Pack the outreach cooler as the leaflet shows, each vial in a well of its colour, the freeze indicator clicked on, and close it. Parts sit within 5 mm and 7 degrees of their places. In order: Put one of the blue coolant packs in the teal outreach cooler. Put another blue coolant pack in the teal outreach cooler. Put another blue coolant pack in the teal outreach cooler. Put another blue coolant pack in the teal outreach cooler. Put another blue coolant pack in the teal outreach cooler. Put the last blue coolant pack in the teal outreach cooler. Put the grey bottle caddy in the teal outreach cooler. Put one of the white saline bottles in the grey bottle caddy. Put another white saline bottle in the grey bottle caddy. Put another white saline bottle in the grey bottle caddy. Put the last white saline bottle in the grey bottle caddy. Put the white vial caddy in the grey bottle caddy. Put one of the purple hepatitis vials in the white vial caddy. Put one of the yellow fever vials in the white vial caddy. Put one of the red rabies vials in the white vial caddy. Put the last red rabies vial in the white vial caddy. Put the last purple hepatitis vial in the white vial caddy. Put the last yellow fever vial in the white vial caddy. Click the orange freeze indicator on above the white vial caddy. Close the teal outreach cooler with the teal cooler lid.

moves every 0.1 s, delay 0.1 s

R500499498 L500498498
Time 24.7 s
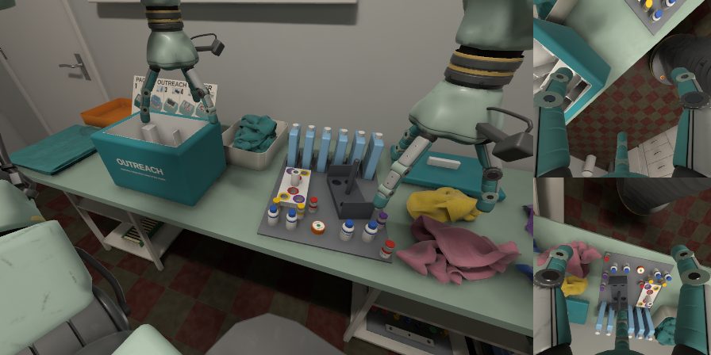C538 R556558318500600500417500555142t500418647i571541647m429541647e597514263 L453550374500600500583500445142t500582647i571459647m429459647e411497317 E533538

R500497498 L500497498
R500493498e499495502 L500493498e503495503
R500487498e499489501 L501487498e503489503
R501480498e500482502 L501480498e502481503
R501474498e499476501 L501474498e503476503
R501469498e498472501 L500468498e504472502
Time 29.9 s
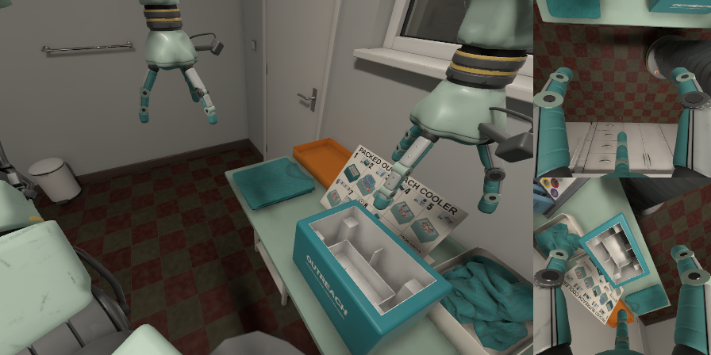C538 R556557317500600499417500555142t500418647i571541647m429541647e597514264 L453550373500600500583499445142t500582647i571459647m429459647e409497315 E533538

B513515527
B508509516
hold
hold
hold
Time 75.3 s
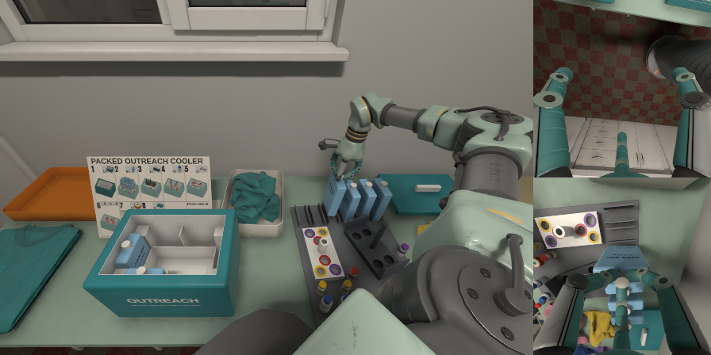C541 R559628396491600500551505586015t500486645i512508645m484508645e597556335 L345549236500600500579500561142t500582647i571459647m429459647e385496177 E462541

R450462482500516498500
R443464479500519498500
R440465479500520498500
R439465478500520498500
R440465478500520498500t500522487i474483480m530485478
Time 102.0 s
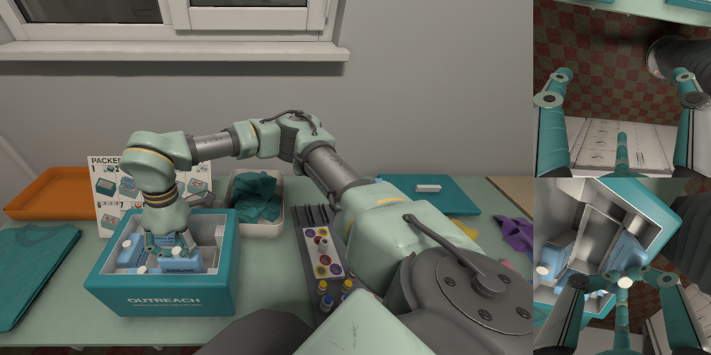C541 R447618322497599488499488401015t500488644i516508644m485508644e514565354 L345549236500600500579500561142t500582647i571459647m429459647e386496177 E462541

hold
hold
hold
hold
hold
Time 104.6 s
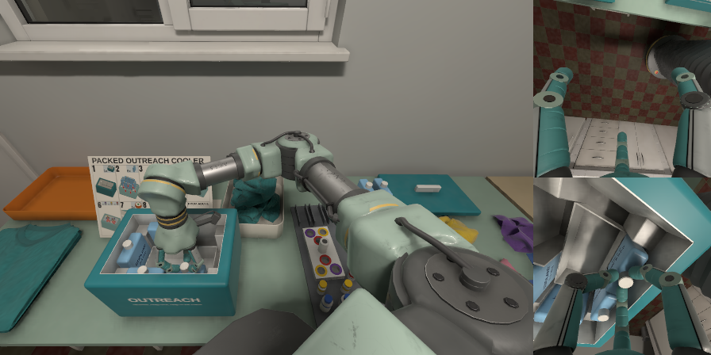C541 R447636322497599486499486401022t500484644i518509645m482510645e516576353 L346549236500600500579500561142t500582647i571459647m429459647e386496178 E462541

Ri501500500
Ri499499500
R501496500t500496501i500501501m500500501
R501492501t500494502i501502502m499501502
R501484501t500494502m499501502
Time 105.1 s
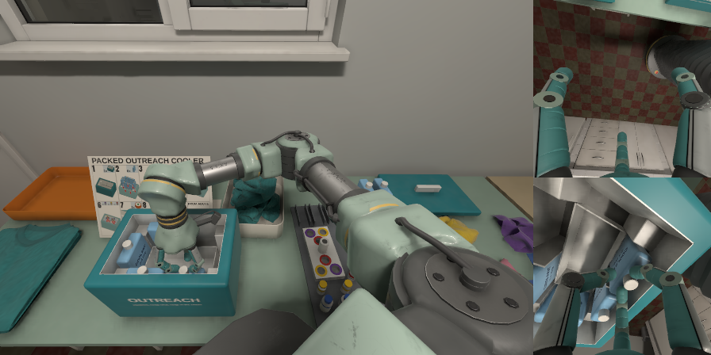C541 R447635322497599486499486401027t500480645i520511646m480511646e516575353 L346549235500600500579500561142t500582647i571459647m429459647e386496177 E462541

R502477501i502501501m499501501
R503471501i501501500m499501500
R506469502t500499500
R514470506500498500500
R524474511500497500500
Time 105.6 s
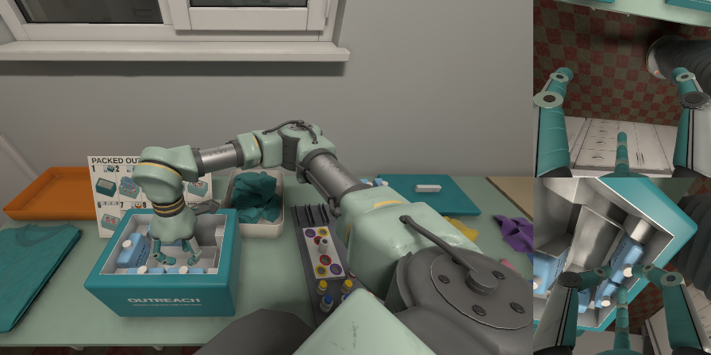C541 R448626323497599486500486401032t500476646i521512646m479512646e516570354 L346549235500600500579500561142t500582647i571459647m429459647e386496177 E462541

R538484519501495501500
R550495526501494502500
R559503531502492502500
R563507533502492502500
R564507533502491501500
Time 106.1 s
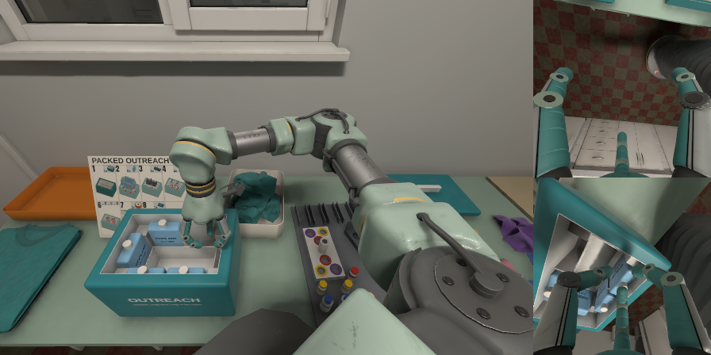C541 R465622332496599487508488401033t500476646i521512646m479512646e533565357 L346549235500600500579500561142t500582647i571459647m429459647e386496177 E462541

R564506533502491501500
R564504533502491501500
R564502534502492502500
R564500533502492501500
R564499533503492501500
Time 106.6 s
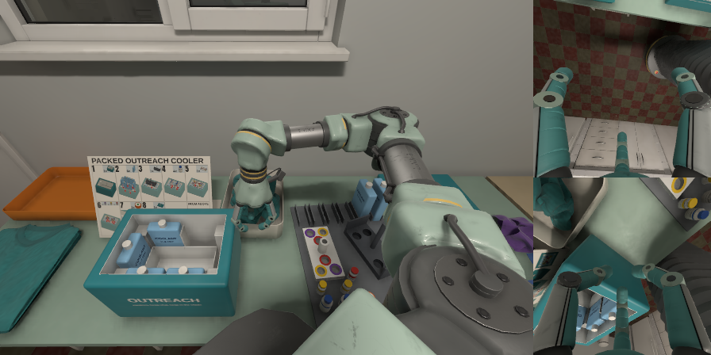C541 R491624346495599490520491402033t500476646i521512646m479512646e562563354 L345549235500600500579500561142t500582647i571459647m429459647e386496177 E462541

R564498533503491501500
R564498534503491501500
R563498534502491501500
R563498533502492501500
R563498533502492501500
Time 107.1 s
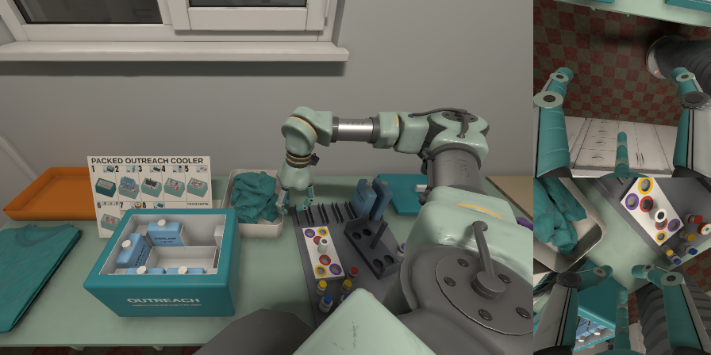C541 R517624360495600492532494406033t500476646i521512646m479512646e585560344 L345549236500600500579500561142t500582647i571459647m429459647e386496178 E462541

R564498533503492501500
R564498533503491501500
R564497533503491501500
R563497533503491501500
R563497533503491501500
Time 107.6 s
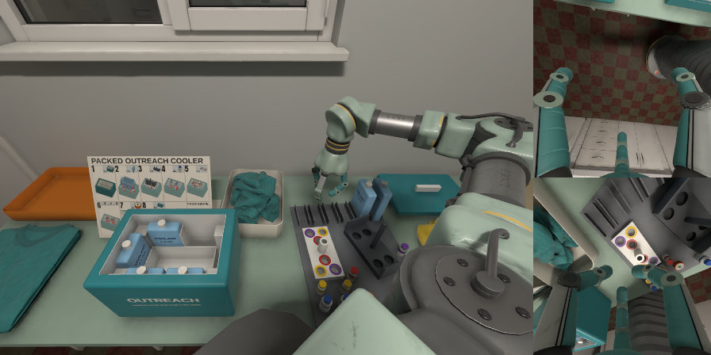C541 R546624376493600495544499410033t500476646i521512646m479512646e601558331 L345549236500600500579500561142t500582647i571459647m429459647e385496178 E462541

R563498533503491501500
R563498533503491501500
R563498533503492501500
R562497532503492500500
R559498530503492500500
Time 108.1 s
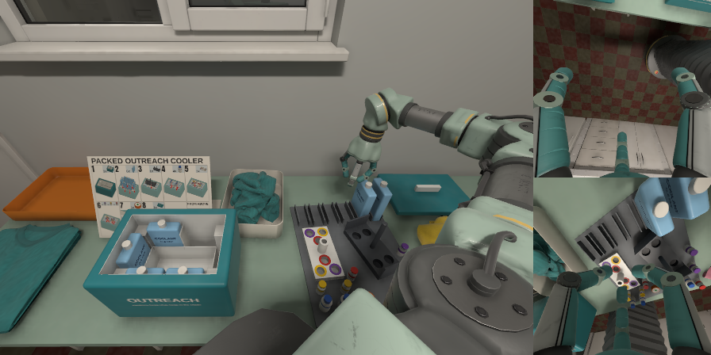C541 R569623389492600497554502416033t500476646i521512646m479512646e605557327 L345549236500600500579500561142t500582647i571459647m429459647e385496178 E462541

R554500527502492500500
R543507522502493500500
R531514516502495500500
R519518509
R510517504
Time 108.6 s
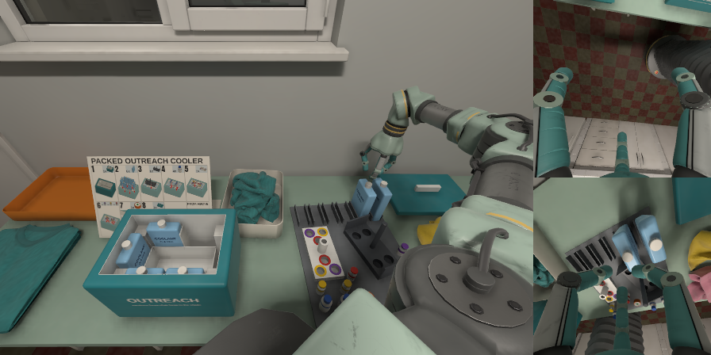C541 R588626399491600499562505421033t500476646i521512646m479512646e603558329 L345548236500600500579500561142t500582647i571459647m429459647e385496178 E462541

R503512500
R501507499
R500503498
hold
R499500498
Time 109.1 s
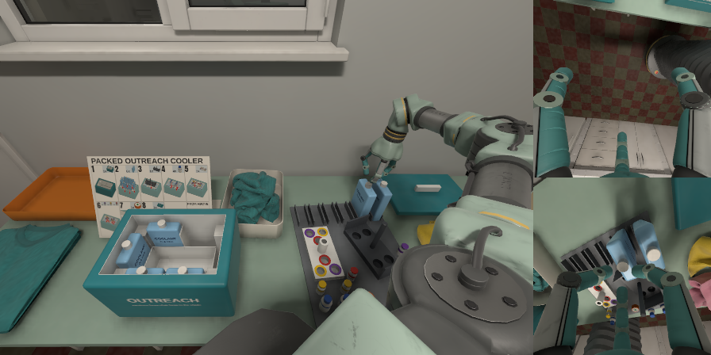C541 R590631399491600500562505422033t500476646i521512646m479512646e601559330 L345548236500600500579500561142t500582647i571459647m429459647e385496178 E462541

hold
hold
R500498499
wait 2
R500505499t500502499i497498499m502499499
R499513499t500506498i492495497m508496497
R499519499t500502499i497498499m503498499
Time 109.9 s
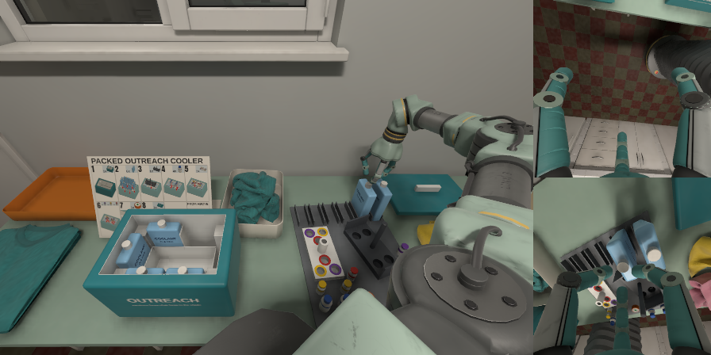C541 R590632400491600500562505422032t500476646i521512646m479512646e601559331 L345548236500600500579500561142t500582647i571459647m429459647e385496178 E462541

R499520499500499500500t500506498i493496497m507495497
R500518499t500497502i504502502m497502502
R500514498t500497502m496502502
R500508498
hold
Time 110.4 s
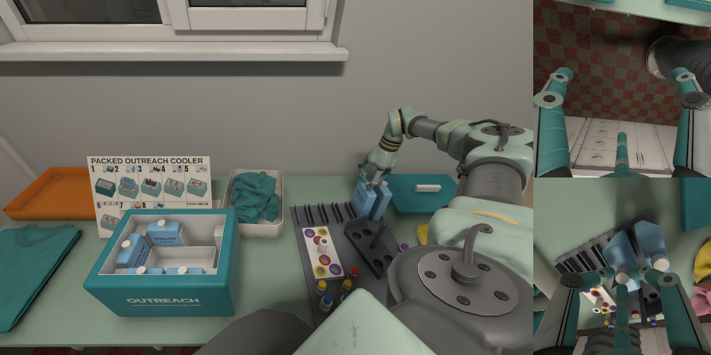C541 R590640400491600499563505422027t500478646i519510646m482511646e599562332 L345548236500600500579500561142t500582647i571459647m429459647e385496178 E462541

hold
Rt500504500i496498500m503499500
Rt500505500m504498500
Rt500505500i495498500
Rt500505500i495498500m504498500
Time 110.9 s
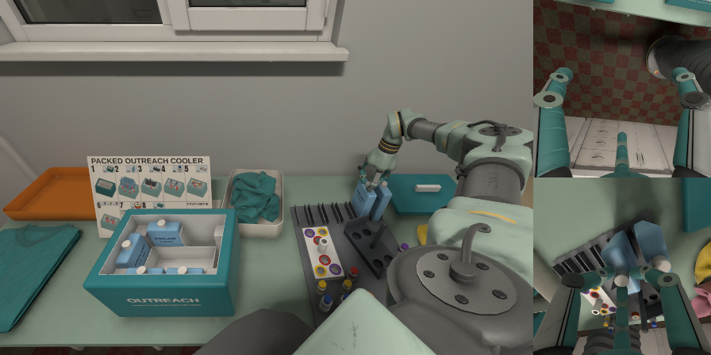C541 R590641400491600499563505422024t500480647i517510647m482510646e599562332 L345548236500600500579500561142t500582647i571459647m429459647e385496178 E462541

Rt500504500i496498500m504498500
Rt500502499i498499499m501499499
Rt500511494i487492492m513493493
Rt500521488i475486483m523487484
R500497498t500527484i468482475m530483477
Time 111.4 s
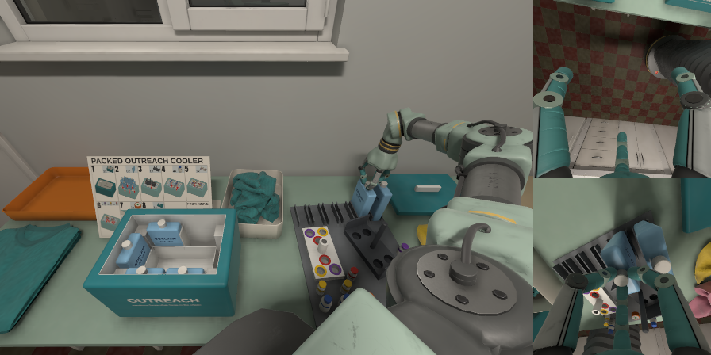C541 R590641400492600500563505422019t500483647i515509647m485509646e599562332 L345549236500600500579500561142t500582647i571459647m429459647e385496178 E462541

R500490498t500526484
R499482498
R499477499
R499477498
R499482498
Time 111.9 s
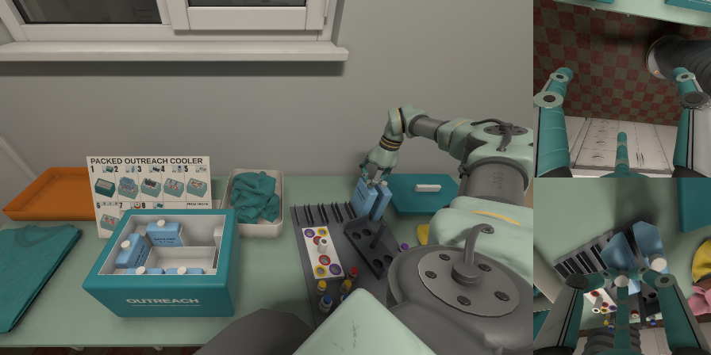C541 R590638399492600500562505422017t500484646i515509647m486509645e600561331 L345548236500600500579500561142t500582647i571459647m429459647e385496177 E462541

R498489498500500501500
hold
R499496498
hold
hold
R499486498
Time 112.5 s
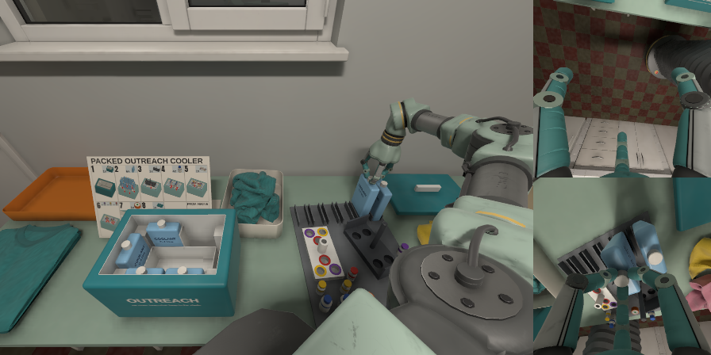C541 R590634400492600499562504422017t500484646i515509647m486509645e601560331 L345548236500600500579500561142t500582647i571459647m429459647e385496177 E462541

R498475498
R497459497t500524485i468481474m528482478
R495450495500502500500
R485448492500506500500t500523486i470483476m527481479
R472454488500510500500
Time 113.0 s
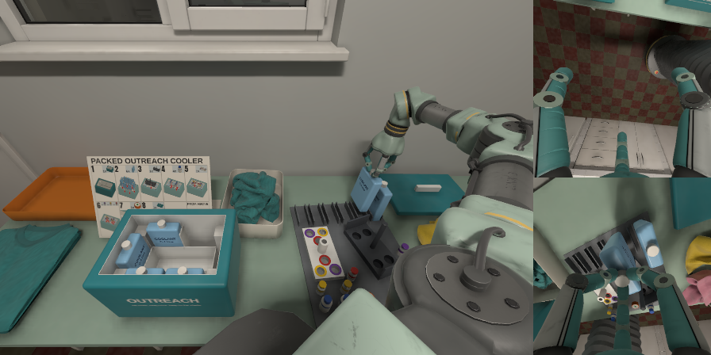C541 R589622399492600500562505421015t500485645i514507646m487509645e603557329 L345548236500600500579500561142t500582647i571459647m429459647e385496177 E462541

R457464483500515501500
R445472479500519501500
R438476476500521501500
R434478474499522501500
R434478473499522501500
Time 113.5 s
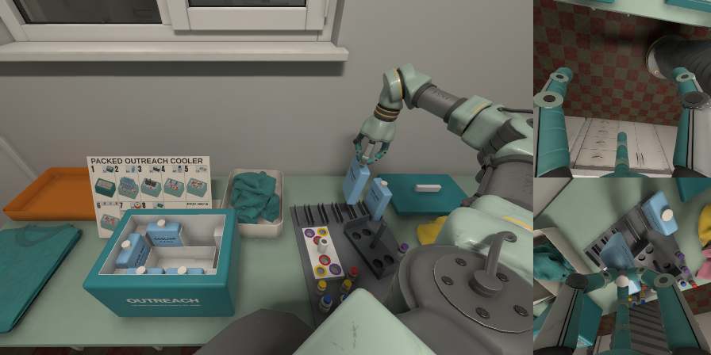C541 R572610393491600502545505411015t500485645i514507646m487509645e604556327 L345548236500600500579500561142t500582647i571459647m429459647e385496178 E462541

R434478473499523501500
R434478474500523501500i470484476m527480478
R434478474500523501500
R434479474500523502500
R434479474499523502500e469497525 Le499500503
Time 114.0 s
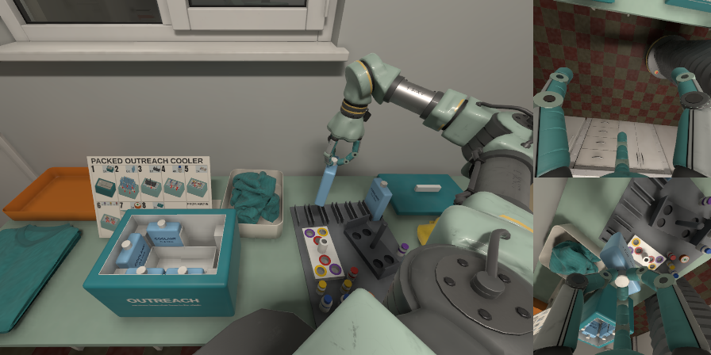C541 R545602384492600504514505401015t500485646i513507646m486509645e599556333 L345548236500600500579500561142t500582647i571459647m429459647e385496178 E462541

R434479474499523502500
R434478474499523502500
R435478474500523502500
R435478474500523502500
R435479474500523502500
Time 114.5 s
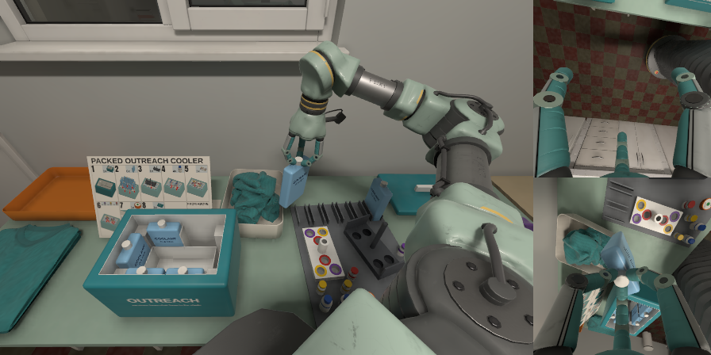C541 R517594374491599506481504402015t500485646i513507645m486508645e585555344 L345548236500600500579500561142t500582647i571459647m429459647e386496177 E462541

R434479474499523503500i471484478
R434480474499523503500
R434480474499523503500
R434481474500523503500
R434481474500523503500e432489511
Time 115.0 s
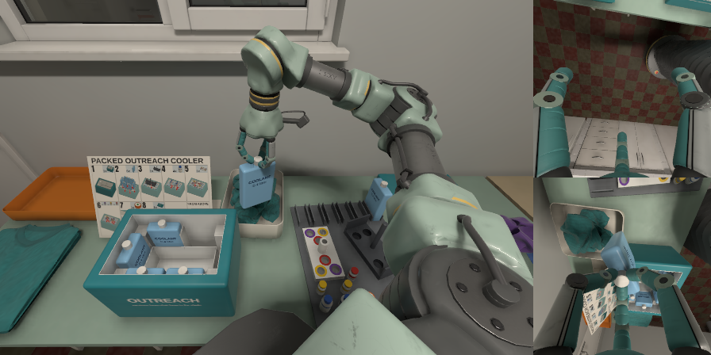C541 R487586363491599509448502415015t500485646i513508645m486508645e556552355 L345549235500600500579500561142t500582647i571459647m429459647e386496177 E462541

R435482474500523503500e432485506
R437483475500522503500e434485502
R443485477500520503500e441485498
R451488480499517503500e447485495
R462497484500514502500
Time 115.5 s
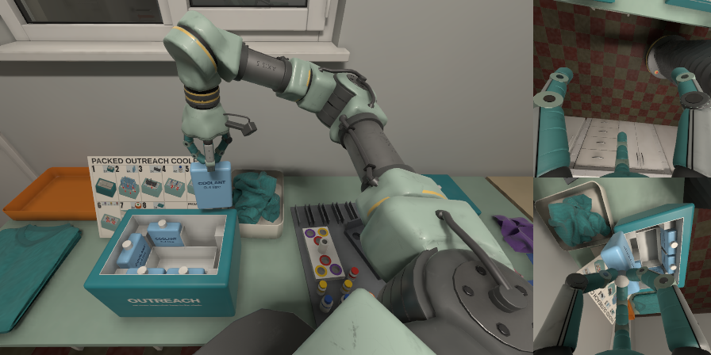C541 R463581354490599511426500433015t500485646i513508645m486508645e534547357 L346549235500600500579500561142t500582647i571459647m429459647e386496177 E462541

R472506488500510502500
R484513493500506502500
R493515496
R499512499500501501500
R502507499
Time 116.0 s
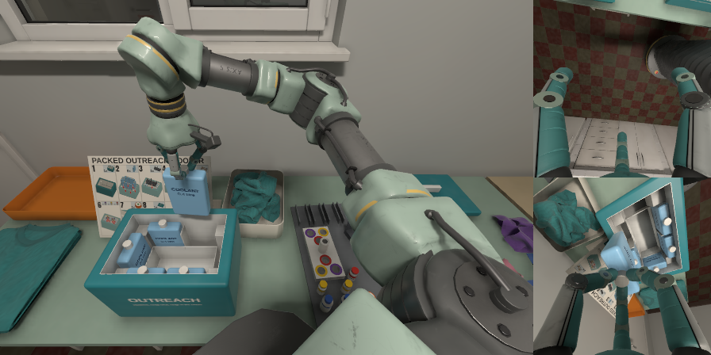C541 R451583350490599512417498444015t500485646i513508645m486508645e523548356 L346549235500600500579500561142t500582647i571459647m429459647e387496177 E462541

R502503499
R502501499
R501500499
hold
R502499499
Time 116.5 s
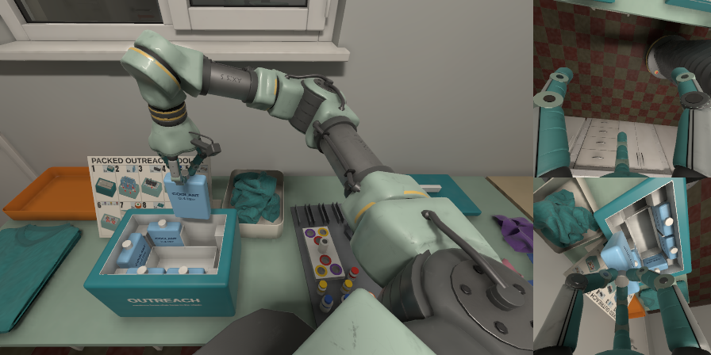C541 R451586350490599512417498444015t500485646i513508645m486508645e523550356 L346549235500600500579500561142t500582647i571459647m429459647e386496177 E462541

hold
hold
hold
R501504500498498500500
R501511500496497500500
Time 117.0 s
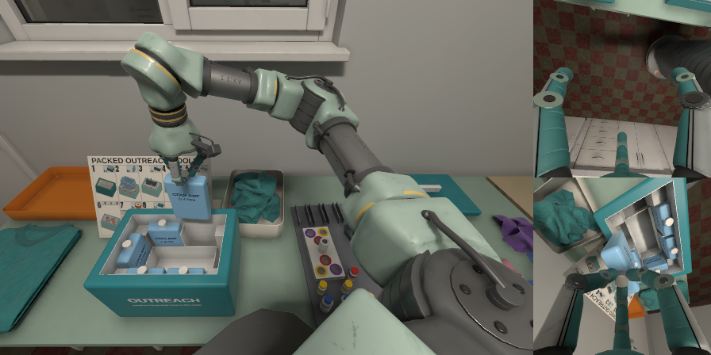C541 R451587350490599512417498444015t500485646i513508645m486508645e523550356 L346549235500600500579500561142t500582647i571459647m429459647e386496177 E462541

R501520501496497500500
R502525501
R502527502i472483479m528481477
R502527501
R502523501
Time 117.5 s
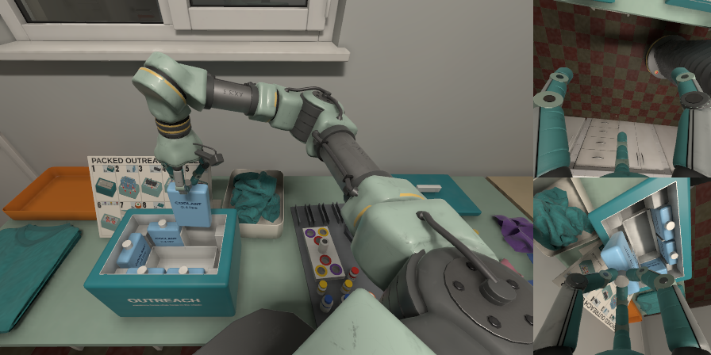C541 R451595350490599508419496442015t500485646i513508645m486508645e524556356 L346549235500600500579500561142t500582647i571459647m429459647e386496177 E462541

R502518500
R504512500
R505508500
R503508500500500498500
R499508500500500497500
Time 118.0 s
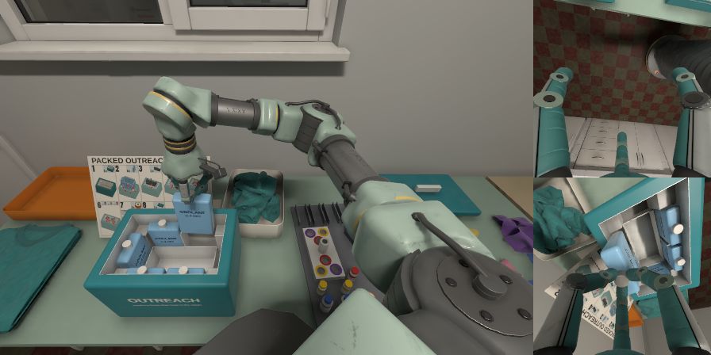C541 R451604351490599508419496442015t500484646i513507645m486508645e525563356 L346549235500600500579500561142t500582647i571459647m429459647e386496177 E462541

R497506500500500497500
hold
hold
hold
hold
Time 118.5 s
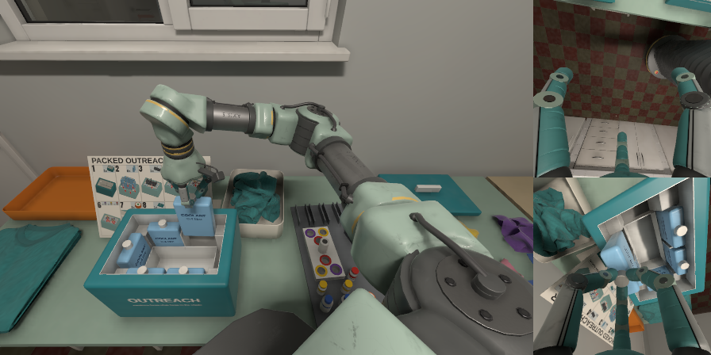C541 R450606351493599508418499442015t500484646i513507645m486508645e523563356 L346549235500600500579500561142t500582647i571459647m429459647e387496177 E462541

R499504500501500499500
R497511501501500497500
R494519501501500496500
R494522500501500496500
R496523500501500497500
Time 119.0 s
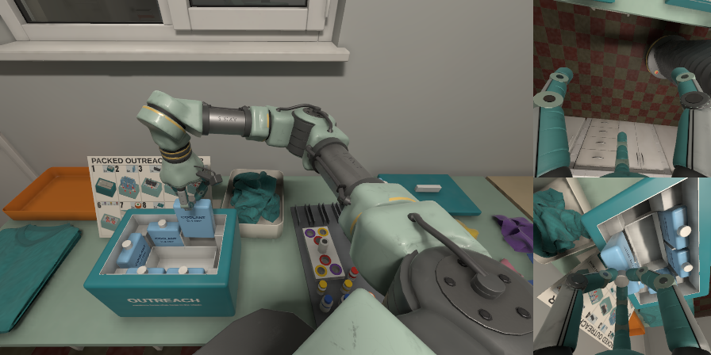C541 R449611352496600509418502442015t500484646i513507645m486508645e519565355 L346549235500600500579500561142t500582647i571459647m429459647e386496177 E462541

R499524499
R501523499
R502523498e499513498
R502525498e500512498
R502526498501500500500
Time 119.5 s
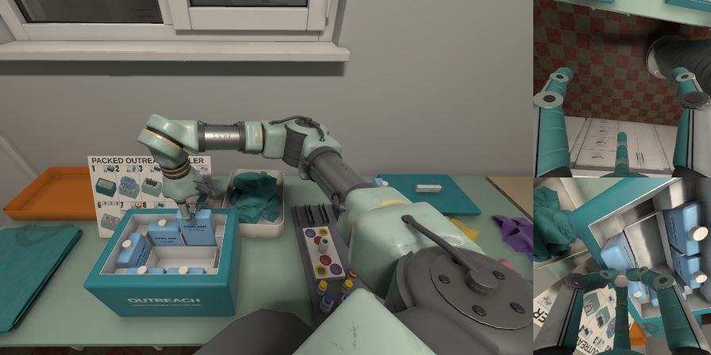C541 R448620352498600509418504442015t500484646i513507645m486508645e519570354 L346549235500600500579500561142t500582647i571459647m429459647e387496177 E462541

R502527498
R502524498
R502520498
R502514499
R501508500
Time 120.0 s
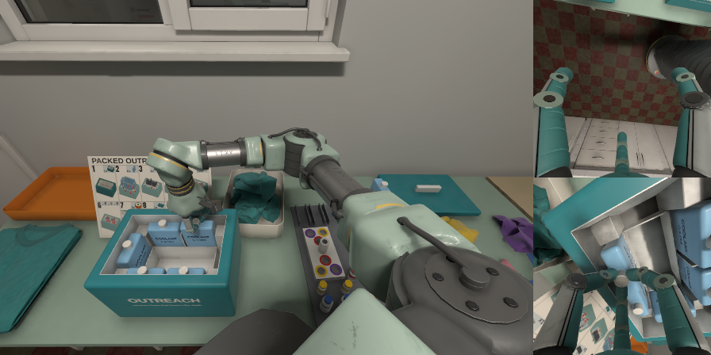C541 R448633351499599510418505442015t500484646i513507645m486508645e519577353 L346549235500600500579500561142t500582647i571459647m429459647e386496177 E462541

R501505500t499519490i479487486m522484484
R501502499t500507497i492495496m508494496
R502500498t500499500i501500500m499500500
Rt500498500i502501500m499501500
Rt500498499i502502499m498501499
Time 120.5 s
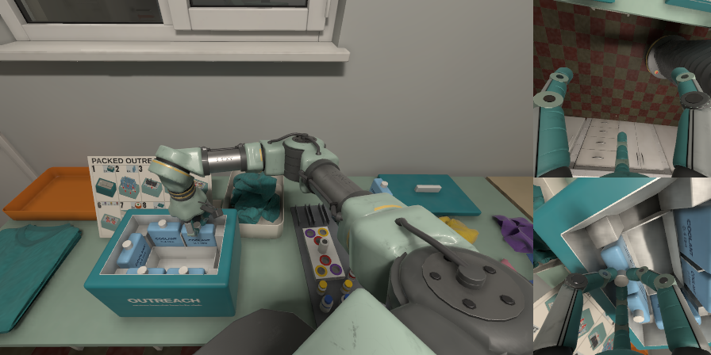C541 R448635351499599510419505442019t500482647i514508646m484509646e519578353 L346549235500600500579500561142t500582647i571459647m429459647e386496177 E462541

Rt500497499i503502499m498501499
hold
Rt500499500m499501500
Ri501500501
R501496498
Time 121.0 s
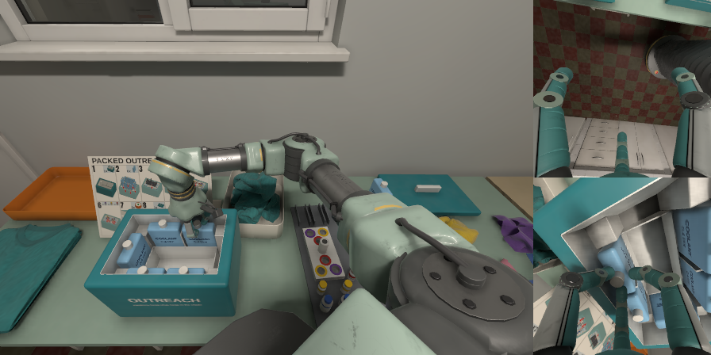C541 R448635351498599510419505442026t500479646i517510645m481510646e519578353 L346549235500600500579500561142t500582647i571459647m429459647e386496177 E462541

R501492498
R501484497
R502477498m501499500
R503472500t500499500i501501500m501500500
R505470501500498500500t500497501i503502501m498501501
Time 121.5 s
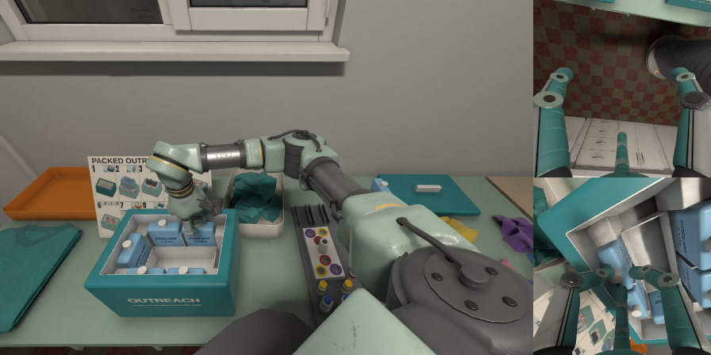C541 R448630350498599510419505442025t500479646i517510646m481510646e519574354 L346549235500600500579500561142t500582647i571459647m429459647e386496177 E462541

R512472504500495500500
R521476506500490499500t500497501
R535486511500485498500i502501500m499501500
R546497514499480497500t500499500
R557505518499475496500
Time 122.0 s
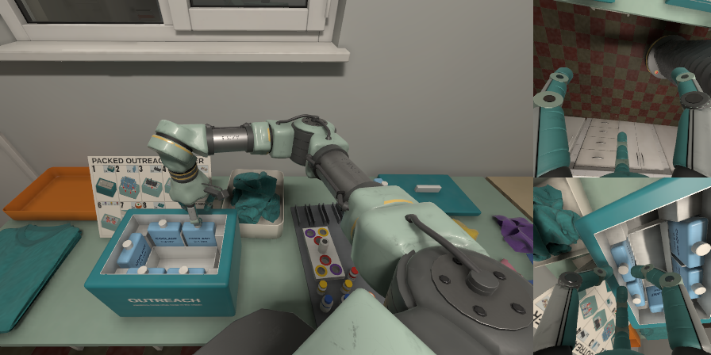C541 R453621352498599510424505435031t500476647i520512647m479512647e524568356 L346549235500600500579500561142t500582647i571459647m429459647e386496177 E462541

R563508520499471496500
R567507521499469496500
R568505521499468496500
R569503521499468496500
R568501521499468496500
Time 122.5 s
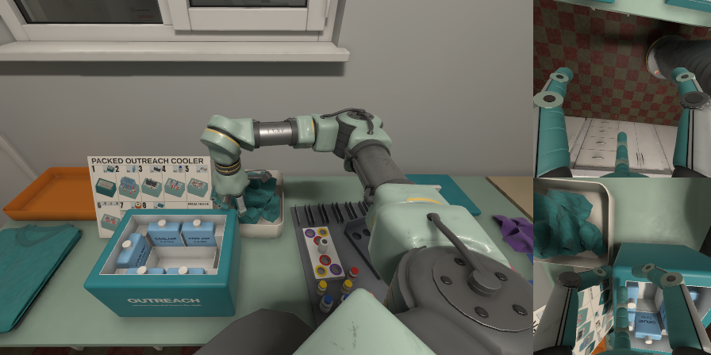C541 R478624360500600509456508411033t500476647i521512647m479512646e549565356 L345549235500600500579500561142t500582647i571459647m429459647e386496177 E462541

R568499522498468496500
R568498521498468496500
R568498522498468496500
R568498522498468496500
R568498521498468496500
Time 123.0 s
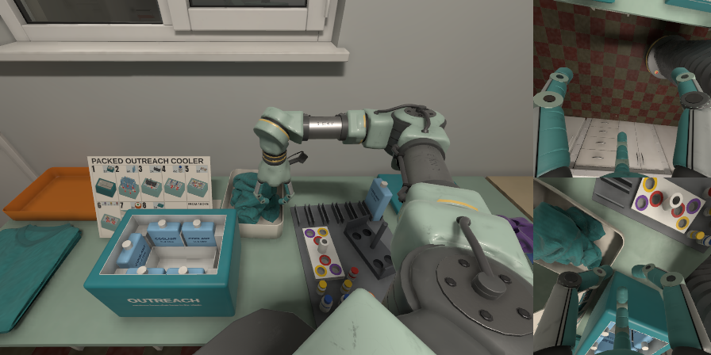C541 R506624369502600507500507400033t500476647i521512647m479512646e574561350 L345549235500600500579500561142t500582647i571459647m429459647e386496177 E462541

R568498521498468497500
R568498521498468497500
R568497521498468497500
R568498521498468497500
R568497521498468497500
